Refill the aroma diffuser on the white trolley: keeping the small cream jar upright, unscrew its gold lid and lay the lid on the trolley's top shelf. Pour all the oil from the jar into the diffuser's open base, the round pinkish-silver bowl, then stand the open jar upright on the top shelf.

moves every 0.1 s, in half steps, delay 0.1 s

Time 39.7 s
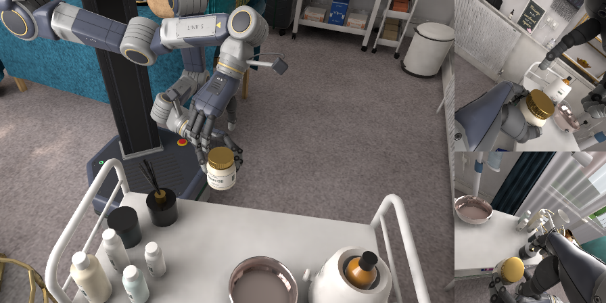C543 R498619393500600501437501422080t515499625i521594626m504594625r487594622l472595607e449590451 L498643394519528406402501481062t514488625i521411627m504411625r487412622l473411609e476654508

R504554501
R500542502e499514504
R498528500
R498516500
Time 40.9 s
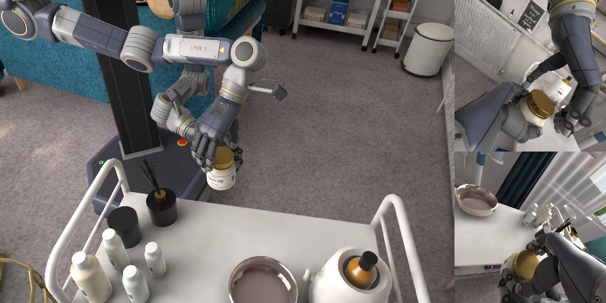C543 R499632393500600501437501423075t515500625i521590626m504590625r487591622l473593608e448595451 L498643394519528406402501481062t515488625i521411627m504411625r488412621l473411609e476654508

Ri500496500m500495500r500496500
Rt500504500i500496500m500495500r500495500l500493501
Rt500504500i500496500m500495500r500495500l500496500
Rt500504500i500496500m500495500r500495500l500497500
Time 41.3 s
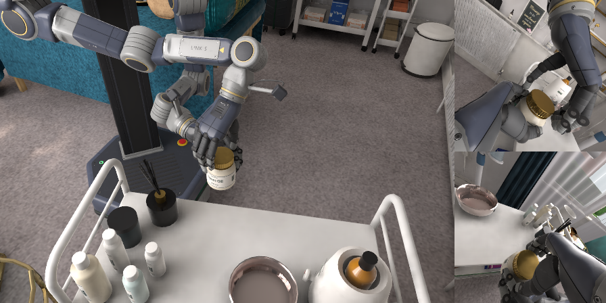C543 R499632393500600501437501423067t515503625i521586626m504584625r487585622l473585610e448595451 L498643394519528406402501480062t515488625i521411627m504411625r488412621l473411609e476654508

Rt500504500i500496500m500495500r500495500l500497500
Rt500505500i500496500m500495500r500495500l500496500
Rt500505500i500495500m499500500r500495500
Rt500505500r500495500l500497500
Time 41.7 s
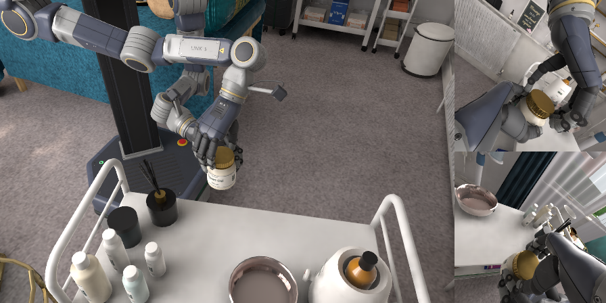C543 R499632393500600501437501423058t515508625i521582626m504580626r487579622l473581609e448596451 L498643394519528406402501480062t515488625i521411627m504411625r488412621l473411609e476654508

Rt499500500i501500500m500499500r500496500l500496500
Rt501522498i500489499m500493499
Rt503543490i500477496m501487497
Rt506557478i499468491m501482495
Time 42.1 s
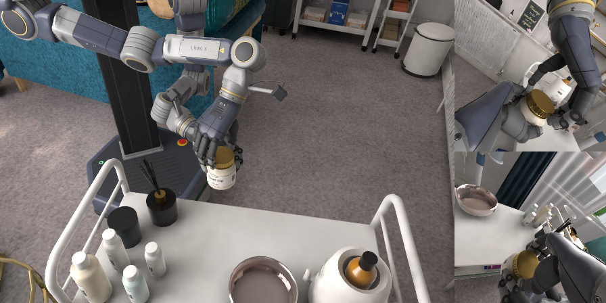C543 R499632393500600501437501423054t515512625i521581626m504580626r487576622l473577609e448596451 L498643394519528406402501481062t515488625i521411627m504411625r488412621l473411609e476654508

Ri499467491
Rt505555477i498464490m500478494r500496500l500496500
hold
Rm501477494
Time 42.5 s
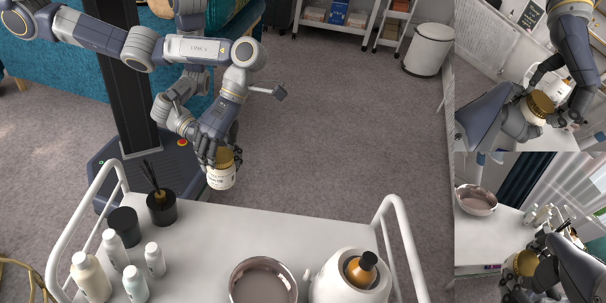C543 R499632393500600501437501422052t516514625i520581626m503580626r487573622l472574609e448596451 L498643394519528406402501481062t515488625i521411627m504411625r488412621l473411609e476654508

Rt505555476i500463489
Rr501491498
hold
Rr500497499
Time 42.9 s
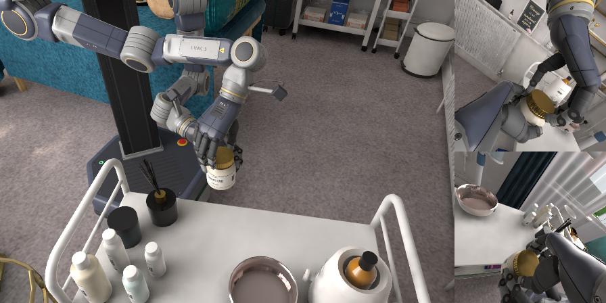C543 R499632393500600501437501422052t516513625i522581626m504580626r488570621l472574609e448596451 L498643394519528406402501481062t515488625i521411627m504411625r488412621l473411609e476654508

Rr500504500
hold
R498498500500494500500r500498500
R496498501500488500500t505555476r500493498
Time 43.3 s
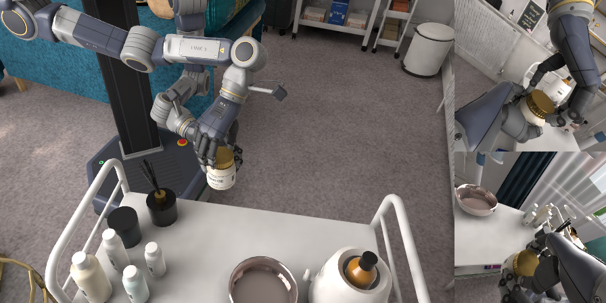C543 R499632393500600501438501422052t516513625i522581626m504580626r488572621l472574609e448596451 L498643394519528406402501480062t515488625i521411627m504411625r488412621l473411609e476654508

R496498501498482500500
R498498500498478500500r500499500
R498498500500476500500r500503501
R498498500500476500500t499555475r500505501 Lr500509500
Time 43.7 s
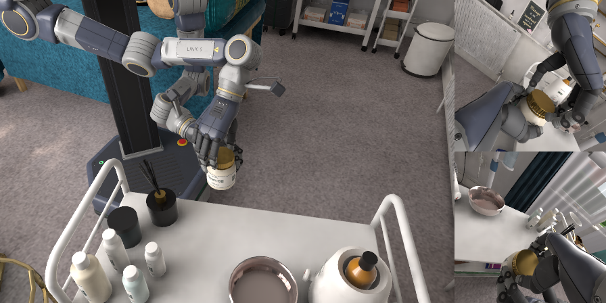C543 R499632393500600501448501414051t522513625i521581626m503579626r487568621l472574609e447601454 L498643394520528406402501480062t516488625i521411627m504411625r488412621l473411609e476654507

R498498500498476499500t496555476m501480494r500502500
R498498500498476499500r501496499
R500498500500474500500r501493499
R500498500500476500500
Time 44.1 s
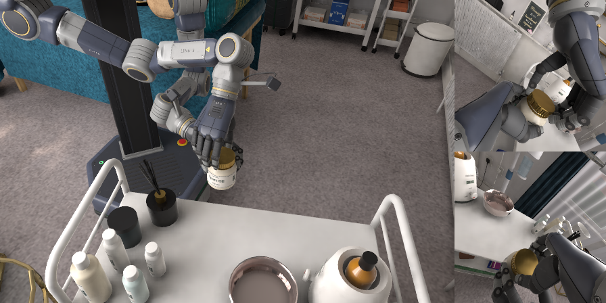C543 R498632393499600501466500406050t523514624i520581625m502576625r488567620l472574609e445608458 L499643394521528406402501479062t518488625i520411627m504412625r487413621l473411609e476654507

R500498500500484498500t493555476r500504501
hold
R500498500 Lt500448480i500524499m501527495r501508500
Rt491555476m503484495r499500500
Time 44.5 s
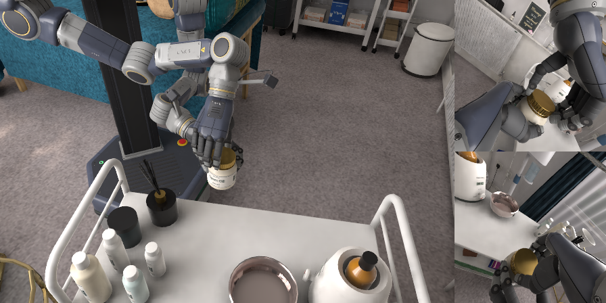C543 R498632393500600500470500404049t523514624i519581625m502576625r488571621l472574609e445610459 L499643394521528406402501478062t518488625i520410627m504412625r487413621l473411609e476654507

R500498500500494500500t490555476r500495499
R500498500500488500500
R500498500500480500500t492555476r500501500 Lt499448480
R501498498500478498500t492555476r500505501
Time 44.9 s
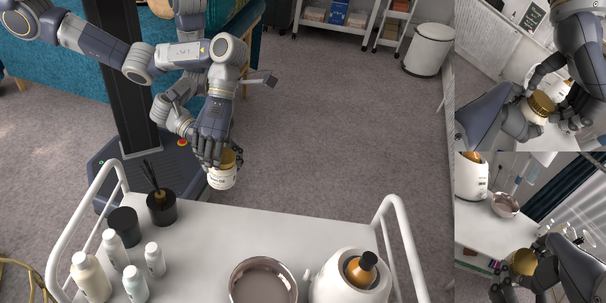C543 R498632393499600500476500403050t520514625i519582625m503576625r488567621l472574609e444611460 L499643394522528407402501478062t518488625i521410627m503412625r487413621l473411609e476654506

R501498498500476498500
R502496500500476498500t503550478i501463489r500499500e495512512
R505498505501478498500t520529485i499467488m500485497r500493498l500492500 Lt496451481i499528499m503530493r502508499
Rt510506501i499480493m500485497l500487500 L489496497
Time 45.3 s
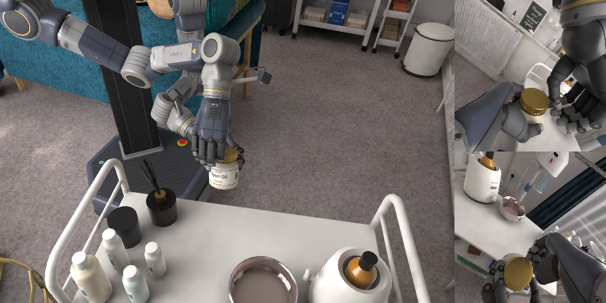C543 R498631392499600500490500400000t512565604i521555620m505560621r488568621l472572610e443614461 L499643395521528406402500479060t518484624i521409627m501409626r487412622l473411609e475654508

Rt507501504i499481493m500487497r500494499l500487500
Rt507505500i500479491m500486495r500496500l500490500
Rt508507497i500477489m500484494r500497500l500493500
Rt508508496i500476489m501484494r500496500
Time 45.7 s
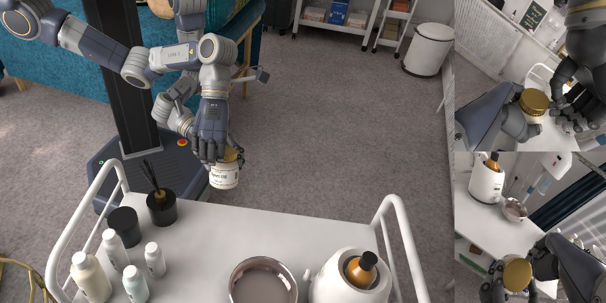C543 R498631392499600500491500400000t512565607i520554622m503557623r488562620l472558610e443614461 L499643395520528406402500479060t516484624i521409627m501409626r487412621l473411609e475654508

Rt508510494i499476488m502485494r500496499l501496500 Lt497452481i499526499m504532492
Rt507511493i499475488m502488495l501497500
Rt507512492i498475487m502487494r500497499l500497500
Rt507513492i498474487l500497499
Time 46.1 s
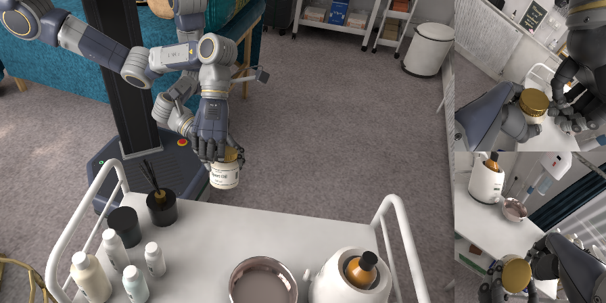C543 R497631391499600500491500400000t513565609i521553623m503548621r487557619l473553610e443614461 L500643395520528406402500479060t515484624i522409627m502409626r487411621l473411609e475654509

Ri498473486m502491496l500497500
R504500507t507513491r501499501
R502494500i497472485m502491496l500498500
R502468500502500500500t505513490m500489494r500498500
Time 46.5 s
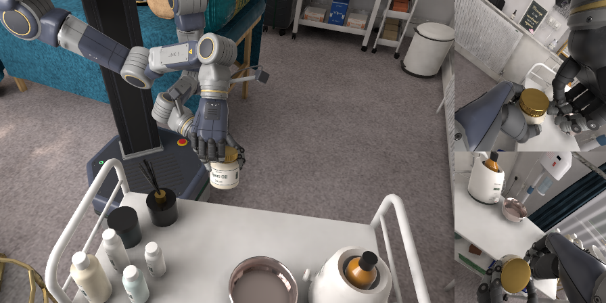C543 R497631391499600500492500400000t517566609i523553624m506548622r488556619l472550610e443614461 L500643395520528406402500479060t515484624i522410627m502409626r487411621l473411609e475654508

R500436502502506500500r500497499
R495428505500522500500t507514489m502491495
R491438506500538500500t507515489l500504500 Lt505450482i497522499
R492450508500546500500r500499500 L499498496503504497500
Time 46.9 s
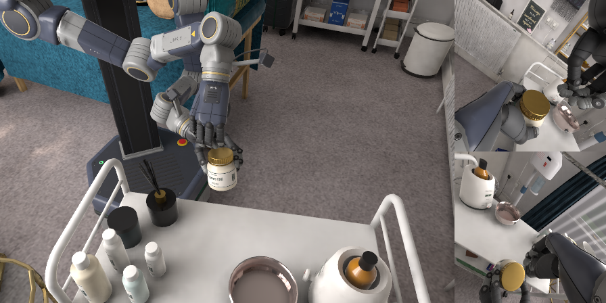C543 R497619391499600500480500402000t514566610i521547622m504545621r488554619l472549609e446607459 L498643394519528406402501480060t508486624i523413628m503410626r488410621l473411609e476654508

R489454507500548500500m502491496r500499500l500503500 L502498491505508497500t508450482
R489460507500546500500t507515488i497477487 L506500482509516496500
R492464508500540500500t507516488m502491495r500499500 L507502471513526495500t509449482i496521499r500510500
R493472506500530500500r500499500 L510504465517532494500
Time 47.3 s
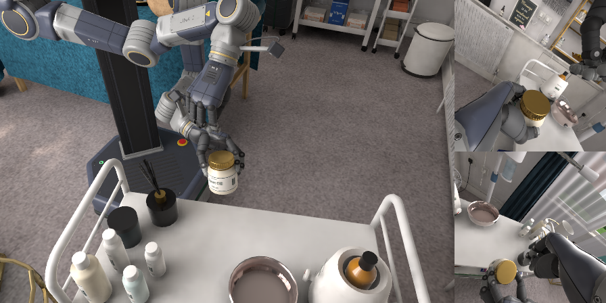C543 R495608393499600500444500417000t514566610i521547623m504544622r488552619l472553609e450590453 L499644389508534406400505493060t510487624i523413628m503410626r488411621l473411609e475654508

R495482503500518498500i497476486r500499500 L511504460518534491500t509449481m502530493
R497490503500508500500t507516487r500498500 L512502458518534491500
R499496502500502500500 L512502458518534491500
L510502458518534491500
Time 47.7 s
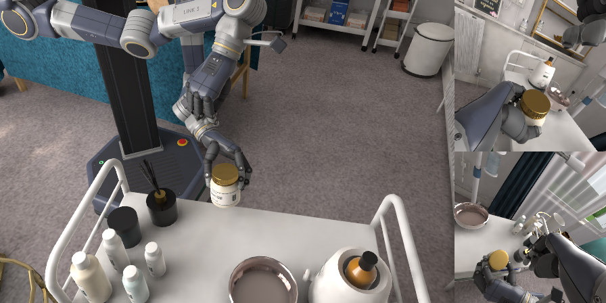C543 R495606393500600500437500422000t514566611i521548623m504544622r488551619l472553609e450585451 L501646380487548413403510520060t514487624i522413628m503411626r488413621l473411609e478654502

Rr500498500 L510506458518534491500
L508516467515528492500
L507530480509520496500
Rt507516487r501498500 L503532489505512497500
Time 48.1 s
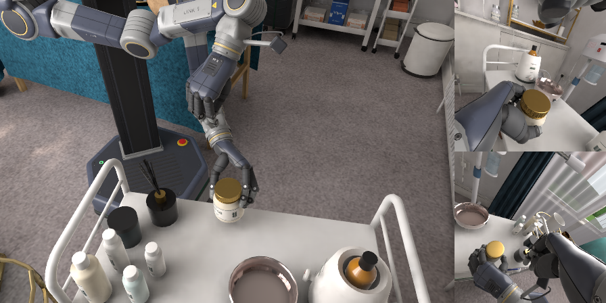C543 R495606393500600500437500422000t514566610i521547623m504544622r488549619l472553609e450586451 L503650373472558423410511542060t514487624i522413628m503411626r488413621l473411609e483653495

L499524496
R496498501 L498512500
Rr500498499
hold
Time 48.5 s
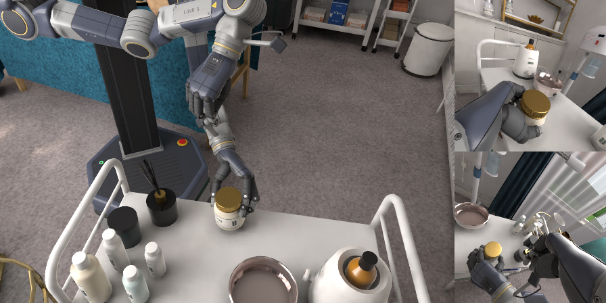C543 R495606393500600500437500422000t514566610i521547623m504544622r489548619l472553609e450586451 L503654372471559424411511543060t514487624i522413628m503411626r488413621l473411609e483653496

hold
Rr500499500 L499506502499498502500
L498514500496498507500
L496516501496500507500t506448481i496522499m503529493r500508500
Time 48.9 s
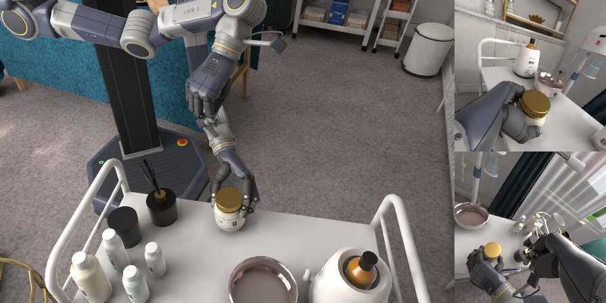C543 R495606393500600500437500422000t514566610i521547623m504544622r488546618l472553609e450586451 L503656372470558424410510543060t514487624i522413628m503411626r488413621l473411609e483654496

Rr500499500 L498512500497500503500
L498506500499498502500
Rr500499500 L499502502499500502500
Rr500499500 Lr500505500
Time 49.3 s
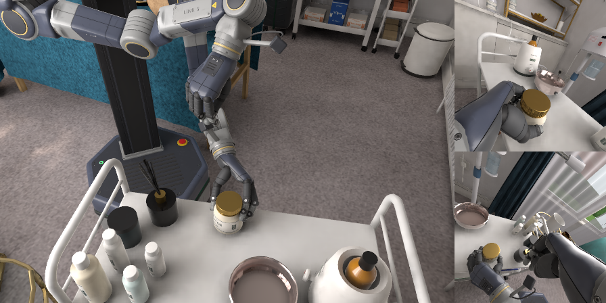C543 R495606393500600500437500422000t514566610i521547623m504544622r488545619l472553609e450586451 L503658372469554422410508542060t517487624i521412628m503411626r487414622l473411609e482654498

Rr500499500
L498500500t502448481
hold
L498502500t500459489i498517500m503522496r501504500
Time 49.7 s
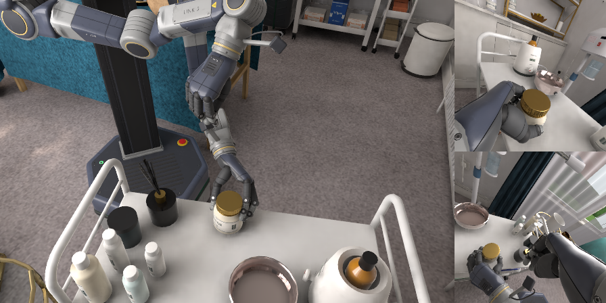C543 R495606393500600500437500422000t514566610i521547623m504544622r488545619l472553609e450586451 L503658372468554422410508542060t517487625i521412628m503411626r487414622l473411609e482654498

Lt500486498i499506500m501508499r500501500
Lt500501500i500499500m500499500r500499500l500499500
Lt500502500i499498501m500498500r500498500l500498499
L498500500t500502499i499497500m500497500r500496500l500497499
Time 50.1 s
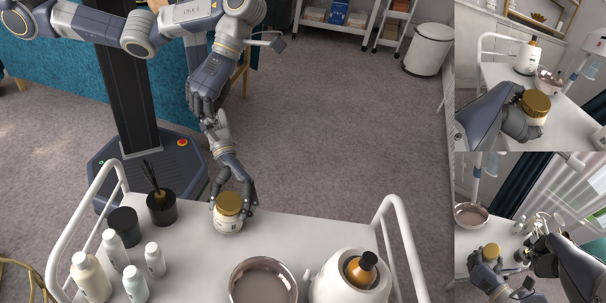C543 R495606393500600500437500422000t514566610i521547623m504544622r488545619l472553609e450586451 L503658372468554422410508542066t518490625i521409628m503410626r487413622l473411609e482654498

Lt500503499i499497500m500496500r500495500l500495498
Lt499516499i500491498m500488500r500489500l499489496
Lt498525498i500488497m501486500r500483500l499487494
Lt498520498m501489499
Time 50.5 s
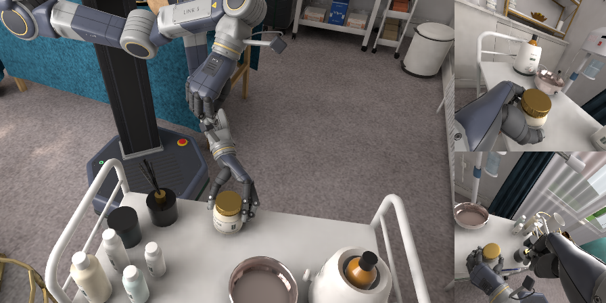C543 R495606393500600500437500422000t514566610i521547623m504544622r488545619l472553609e450586451 L503658372468555422410508542090t517505624i521401626m503399626r487401622l473403606e482654498

Lt499509499l499493496
Lt499500500i500497499r501498500
hold
hold
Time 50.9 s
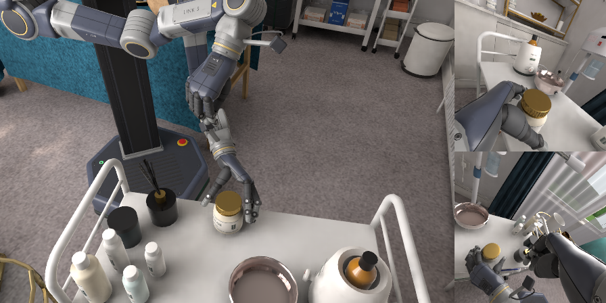C543 R495606393500600500437500422000t514566610i521547623m504544622r488545619l472553609e450586451 L503658372468554422410508542096t515514622i521395624m504394625r487393622l472399604e482654498

hold
hold
L498498500496498501500
L499500502493498504500
L499502502490500509500
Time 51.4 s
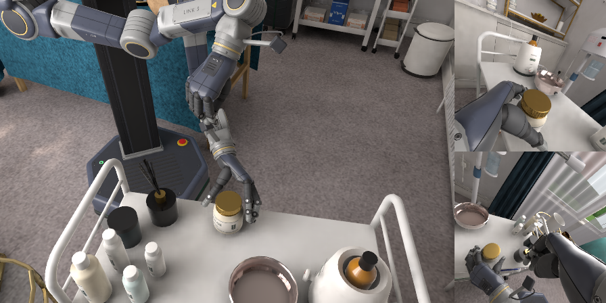C543 R495606393500600500437500422000t514566610i521547623m504544622r488545619l472553609e450586451 L503658372469553421410508542096t515513623i521395624m504394625r488393622l472399604e481654498

L500502502485500514500
L500502502480500518500
L501504504478500518500
L501504504479498516500
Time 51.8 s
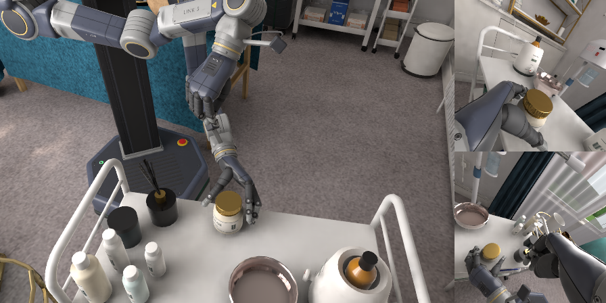C543 R495606393500600500437500422000t514566610i521547623m504544622r488545619l472553609e450586451 L503659372463538415409503541096t515513623i521395624m504394625r488393622l472399604e479654501

L500504502483498515500
L500500502486500512500
L500500502491500506500
hold
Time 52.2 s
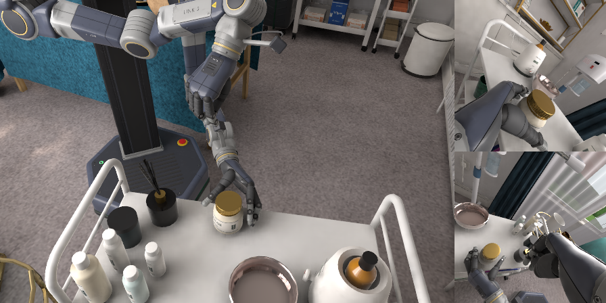C543 R495606393500600500437500422000t514566610i521547623m504544622r488545619l472553609e450586451 L503659372461525411408499540096t515513623i521395624m504394625r488393622l472399604e478654503

hold
hold
Lt500492502i500505501m500505500r500505500l500505503
hold
Lt500492501i500506500m500505500l500505503
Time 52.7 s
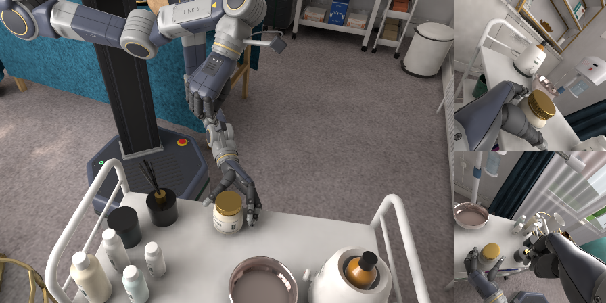C543 R495606393500600500437500422000t514566610i521547623m504544622r488545619l472553609e450586451 L504659372461523411408499540094t515508624i521399625m504398625r488397622l473403606e478654503

Li500505500m500505500r500504500l500505502
Lt500498500i500505500m500505500l500504502
Li501506500m500505500r500504500l500502501
Lt500499499i501505500m500505500r500504500l500508501
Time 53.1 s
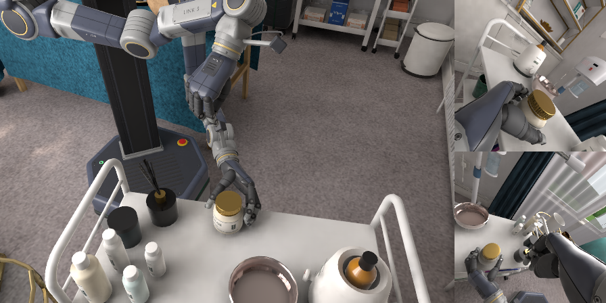C543 R495606393500600500437500422000t514566610i521547623m504544622r488545619l472553609e450586451 L504659372461523411408499540083t515503625i521406625m504403625r488401622l473408608e478654503

Lt500496500i500505500m500505500r500504500l500505501
Li500506500m500505500r500504500l500506500
Lt500496500i500506500m500505500r500504500l500505500
Lt500496500i500501500m500505500r500504500
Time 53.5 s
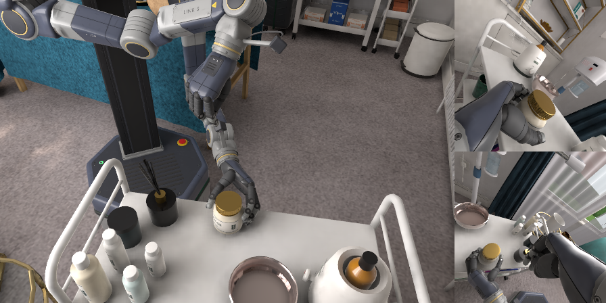C543 R495606393500600500437500422000t514566610i521547623m504544622r488545619l472553609e450586451 L504659372461523411408499540075t515500625i521411625m504409625r488405622l473415609e478654503

Lt500496500m500505500r500504500l499505500
Lt500496500i500498500m500505500r500504500l499505500
Lt500501500m500505500r500504500l500505500
Lt500490500i500506500m500503500r500508500l500495500
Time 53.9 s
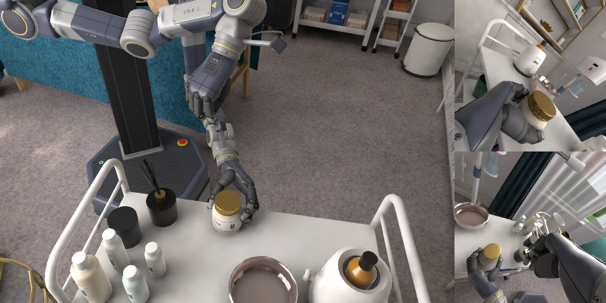C543 R495606393500600500437500422000t514566610i521547623m504544622r488545619l472553609e450586451 L504659372461523411408499540069t515496625i521411625m504413625r488410622l472421609e478654503

Lt502466496i499519499m500508499
Lt504445485i499529496m500513497
Lt505442482i499531495m500517497r500508499l500499500
Lt505442479i500534493m500520496l500503500
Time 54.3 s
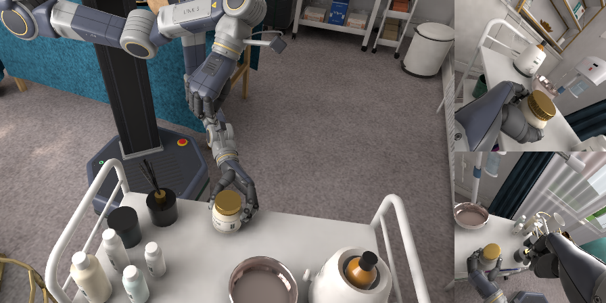C543 R495606393500600500437500422000t514566610i521547623m504544622r488545619l472553609e450586451 L504659372461523411408499540063t516492625i521414625m504414625r488415622l472416609e478654503

Li500535493m501521496
Lt504443479r500509499l500503500
Ll500503500
hold
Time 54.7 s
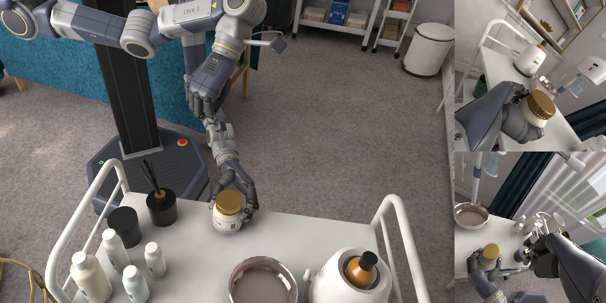C543 R495606393500600500437500422000t514566610i521547623m504544622r488545619l472553609e450586451 L504659372461523411408499540062t517491625i522414625m504414625r488415622l473419609e478654503

hold
hold
L498494500r501509499l500499500
L498490500
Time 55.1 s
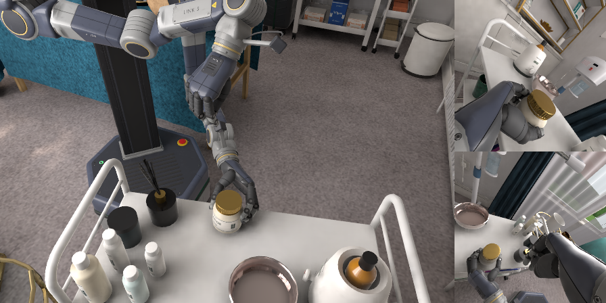C543 R495606393500600500437500422000t514566610i521547623m504544622r488545619l472553609e450586451 L504659372461523411408499540062t517491625i522414625m504414625r488415622l472421609e478654503

L498480500
L498468500t502443480l500501500
L495458505500496500500
L491452515500488500500
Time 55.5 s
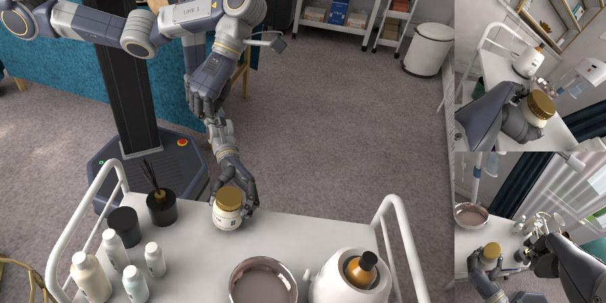C543 R495606393500600500437500422000t514566610i521547623m504544622r488545619l472553609e450586451 L503653373462523411408499539062t516491625i522414625m504414625r488415622l472421609e478654503

L487458524500480500500
L486472533500474500500
L485482537500470500500
L485486539498468500500
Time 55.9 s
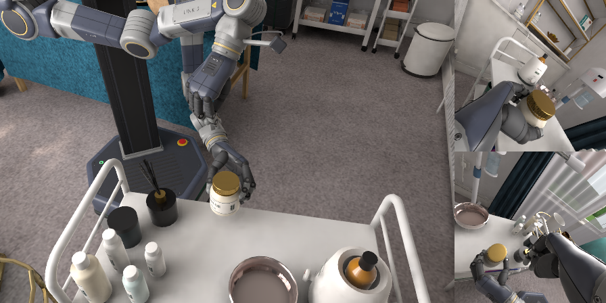C543 R495606393500600500437500422000t514566610i521547623m504544622r488545619l472553609e450586451 L501647379479524405402498521062t515491625i522414625m504414625r488415622l472421609e474654507

L483488539498468499500
L483488539500468498500
L483488537500468500500
L484490535498468500500
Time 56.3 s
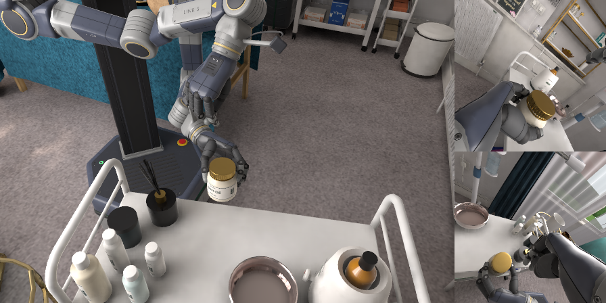C543 R495606393500600500437500422000t514566610i521547623m504544622r488545619l472553609e450586451 L499644388504523403400499496062t515491625i522414625m504414625r488415622l472421609e474654510

L485492531500474500500
L489494521500482500500
L493496512500490500500
hold
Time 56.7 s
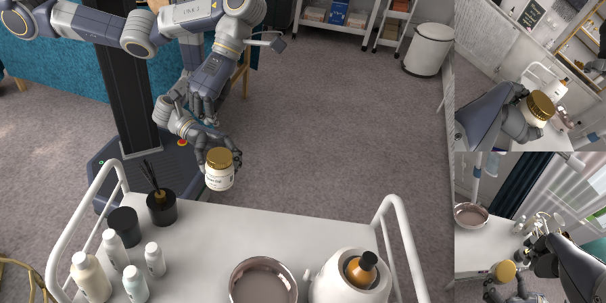C543 R495606393500600500437500422000t514566610i521547623m504544622r488545619l472553609e450586451 L498643393519523404402499481062t515491625i522414625m504414625r488415622l472421609e475654508

hold
hold
L499498502
Rt506513491i497479489
